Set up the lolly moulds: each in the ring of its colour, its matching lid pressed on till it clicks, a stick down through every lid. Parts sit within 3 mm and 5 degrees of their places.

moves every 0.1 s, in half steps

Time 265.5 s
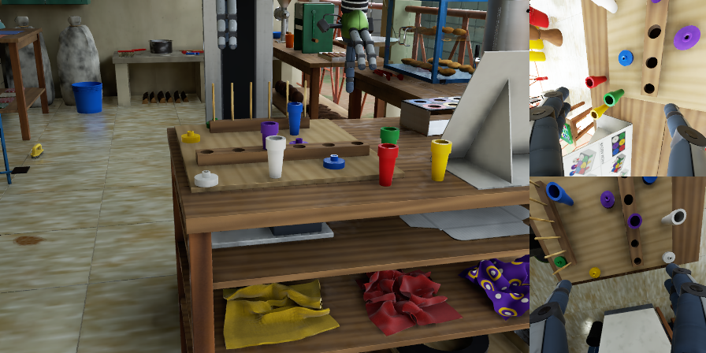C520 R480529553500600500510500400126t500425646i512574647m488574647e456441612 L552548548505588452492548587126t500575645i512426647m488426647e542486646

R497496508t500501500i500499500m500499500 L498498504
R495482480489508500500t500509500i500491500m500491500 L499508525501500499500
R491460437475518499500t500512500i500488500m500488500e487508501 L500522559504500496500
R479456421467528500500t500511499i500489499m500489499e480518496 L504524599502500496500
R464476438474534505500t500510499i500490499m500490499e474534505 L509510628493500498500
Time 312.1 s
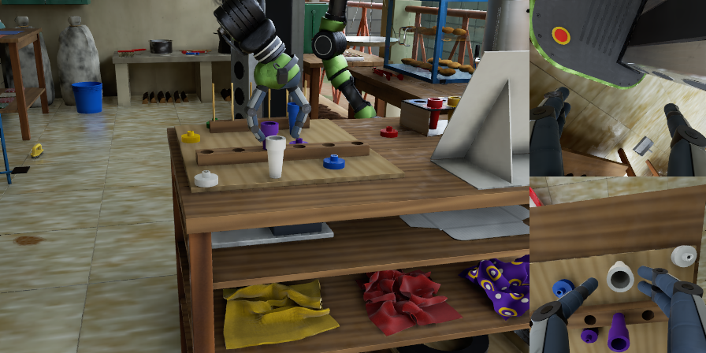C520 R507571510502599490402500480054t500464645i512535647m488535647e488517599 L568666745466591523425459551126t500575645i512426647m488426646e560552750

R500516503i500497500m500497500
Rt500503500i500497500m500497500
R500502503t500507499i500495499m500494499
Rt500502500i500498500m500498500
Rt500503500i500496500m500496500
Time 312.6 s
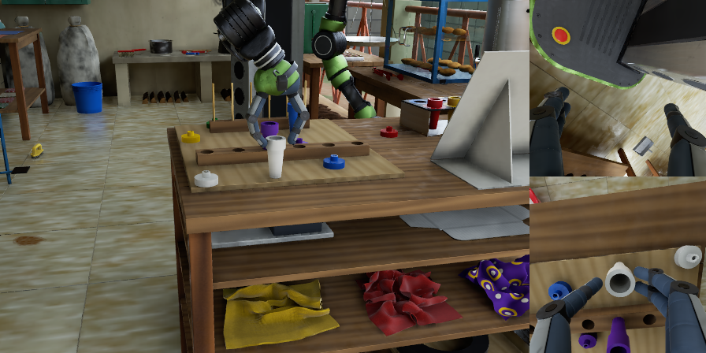C520 R507574510502599490402500480042t500471645i512530646m488529646e488517599 L568666745466591523425459551126t500575645i512426647m488426646e560551750

Rt500509501i500489500m500489500
Rt500502500i500498500m500499500
Rt500506499i500496499m500496499
Rt500508497i500494498m500494498
Rt500509497i500493498
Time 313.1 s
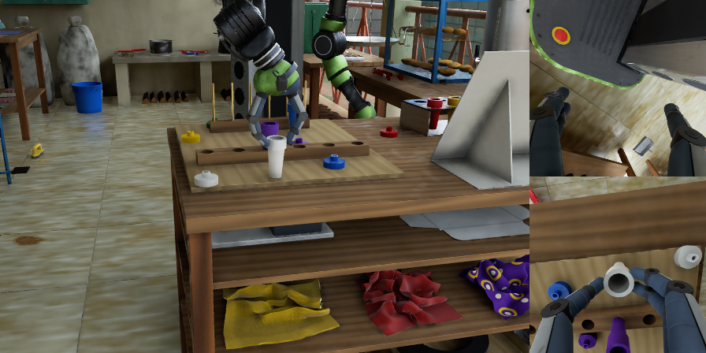C520 R507574510502599490402500480033t500475645i512525646m488525646e488517599 L568666745466591523425459551126t500575645i512426647m488426646e560552750

Ri500492498m500492498
Rt500508498
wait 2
R509480510
R520464522
R546452544
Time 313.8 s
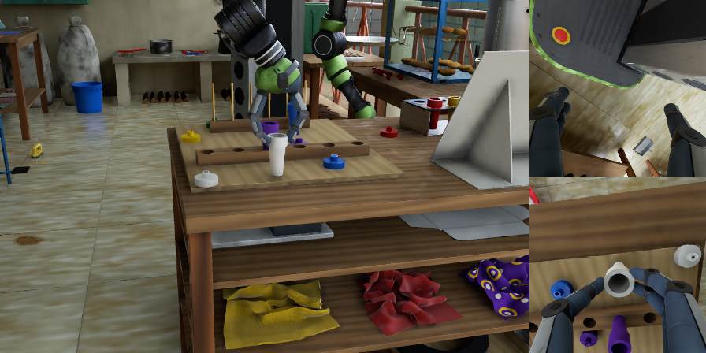C520 R508572511502599490402500480031t500476644i512525646m488524646e489518600 L568666745466591523425459551126t500575645i512426647m488426646e560551750

R569450567
R591454585
R602456596
R609460604
R610462608501498501500
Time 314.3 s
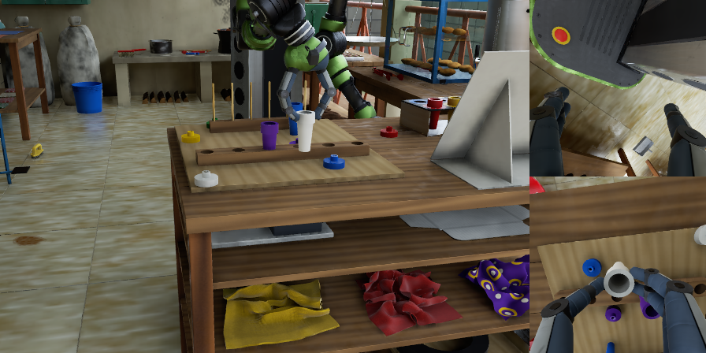C520 R524563526502599489402500480031t500476644i512525646m488524646e496530611 L568666745466591523425459551126t500575645i512426647m488426646e560552750

R610464608
R610464608
R610466608
R609466609
R609468609501500501500
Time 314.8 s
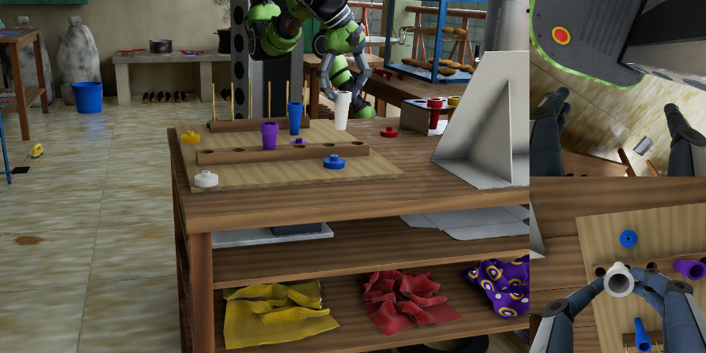C520 R546557546501599490402499479031t500476644i512525646m488524646e504538623 L568666745466591523425459551126t500575645i512426647m488426646e560552750

R609470609
R610470611
R608472612
R608472612
R607474611
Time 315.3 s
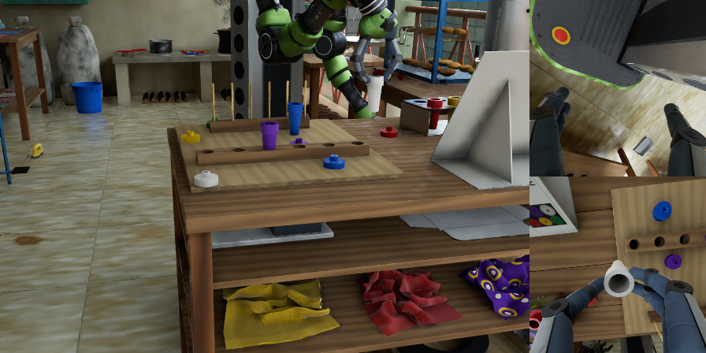C520 R568551567500599490402498479031t500476644i512525646m488524646e513541633 L569666745466591523425459551126t500575645i512426647m488426646e560552750

R607476611501498499500
R607476611
R608478612
R608480612
R608484612
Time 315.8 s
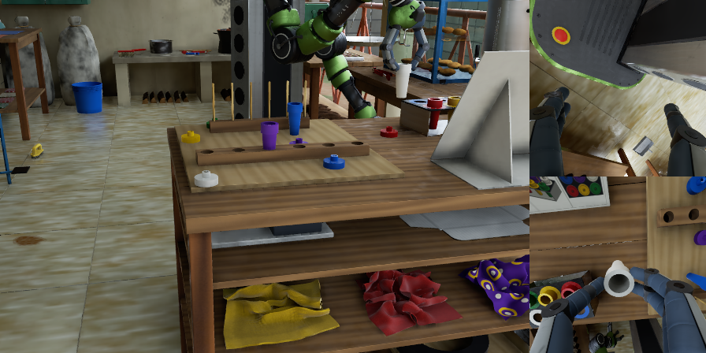C520 R589547589500600490402498479031t500476644i512525646m488524646e522541640 L569666745466591523425459551126t500575645i512426647m488426646e560552750

R610486611500500497500
R610490611
R611494610
R611496610
R610500608500500497500
